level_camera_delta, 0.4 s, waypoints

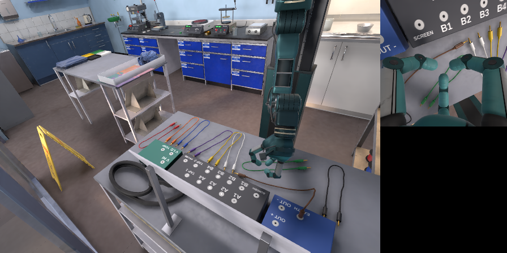R 196 566 460, -30 95 10, -9 -13 99, 23, tips 0 -20 136, 17 10 136, -17 10 136. Base. Camera 1503, -7 60 79, 99 12 0

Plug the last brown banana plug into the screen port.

R446542550514492528500t500500500i500500500m500500500 B500500500
